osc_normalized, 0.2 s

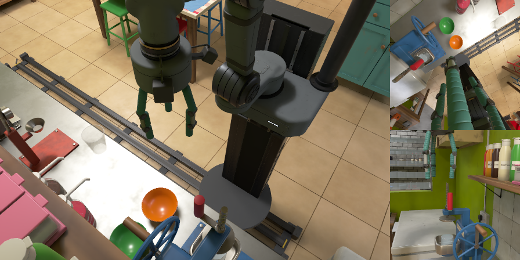R 464 -39 1365, -1 0 -100, 19 -98 0, 81. Camera 746 231 1853, -49 -35 -80, -59 81 1

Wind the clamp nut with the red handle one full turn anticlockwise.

[0.129, 0.249, -0.028, 0.001, -0.001, 0.129, 0.22]
